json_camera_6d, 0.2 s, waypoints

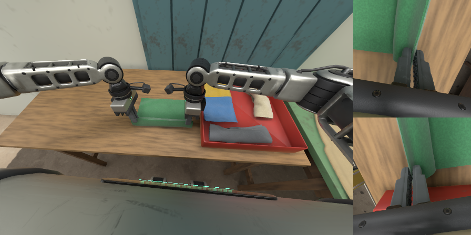R 47 14 481, -7 67 74, 5 -74 67, 4. L -176 4 495, 8 68 73, -8 74 -67, 6. Base. Head 5 58. Camera 1271, 0 -53 -85
{"right": {"position": [0.047, 0.014, 0.481], "rotation": [-0.996, -0.083, -0.013, 0.053, -0.738, 0.673], "gripper": 0.004}, "left": {"position": [-0.176, 0.004, 0.495], "rotation": [0.994, 0.002, -0.109, -0.075, 0.737, -0.671], "gripper": 0.006}, "base": [0.000, 0.000, 0.000], "head": [0.088, 1.011]}

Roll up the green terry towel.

{"right": {"position": [0.050, -0.009, 0.492], "rotation": [-0.997, -0.081, -0.005, 0.049, -0.651, 0.757], "gripper": 0.005}, "left": {"position": [-0.176, -0.019, 0.505], "rotation": [0.996, -0.001, -0.094, -0.070, 0.648, -0.758], "gripper": 0.006}, "base": [0.000, 0.000, 0.000], "head": [0.088, 1.011]}
